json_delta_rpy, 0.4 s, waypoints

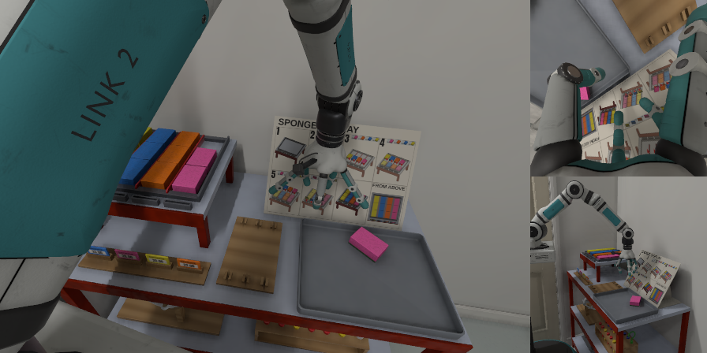R 614 -162 163, 0 -1 -100, 99 11 0, 73, tips 0 -45 147, 111 -36 131, 26 36 147, -26 36 147, -111 -36 131. Base. Camera 99 -156 596, 76 20 -62, 29 -96 5

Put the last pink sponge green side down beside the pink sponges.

{"arm": {"position": {"x": 0.1, "y": -116.3, "z": -41.3}, "rotation": {"roll": -0.6, "pitch": -0.1, "yaw": -26.3}, "thumb": {"thumb_x": 0.0, "thumb_y": 0.3, "thumb_z": -0.1}, "index": {"index_x": 2.1, "index_y": -0.6, "index_z": -2.1}, "middle": {"middle_x": -0.3, "middle_y": -0.3, "middle_z": -0.1}, "ring": {"ring_x": 0.2, "ring_y": -0.3, "ring_z": -0.1}, "little": {"little_x": -2.0, "little_y": -1.1, "little_z": -2.1}}, "base": {"forward": 0.0, "left": 0.1, "turn_left": 0.0}}
